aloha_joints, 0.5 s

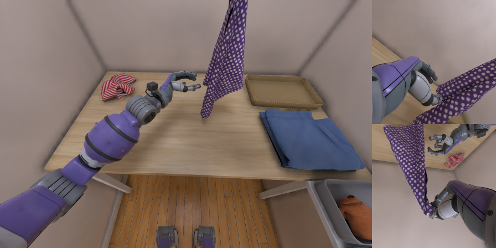R joints 130 44 -74 124 50 -77 -69, 559 -100 1304, 98 -17 14, 22 62 -76, 0, tips 12 41 125, 24 48 125, 5 52 126, -10 43 56. L joints 49 26 -39 107 24 -24 98, 564 -33 1011, 24 -96 -13, -97 -24 0, 38, tips 15 -21 124, 23 -73 125, 6 -73 125, -10 -41 66. Torso joints 443. Base. Head 0 54. Camera 154 0 1317, 58 0 -81, 0 -100 0
[0.859, 0.460, -0.675, 1.864, 0.418, -0.423, 1.719, 0.39, 0.015, -0.021, 0.124, 0.023, -0.073, 0.125, 0.006, -0.073, 0.125, -0.010, -0.041, 0.066, 2.270, 0.775, -1.298, 2.161, 0.872, -1.346, -1.198, 0.00, 0.012, 0.041, 0.125, 0.024, 0.048, 0.125, 0.005, 0.052, 0.126, -0.010, 0.043, 0.056, 0.443, 0.000, 0.000, 0.000, 0.001, 0.951]

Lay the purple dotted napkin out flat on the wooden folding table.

[0.861, 0.399, -0.676, 1.846, 0.380, -0.448, 1.711, 0.39, 0.015, -0.021, 0.124, 0.023, -0.073, 0.125, 0.006, -0.074, 0.125, -0.010, -0.041, 0.067, 2.270, 0.775, -1.298, 2.161, 0.873, -1.346, -1.198, 0.00, 0.017, 0.062, 0.118, 0.021, 0.039, 0.121, 0.005, 0.041, 0.121, -0.010, 0.043, 0.055, 0.443, 0.000, 0.000, 0.000, 0.001, 0.951]
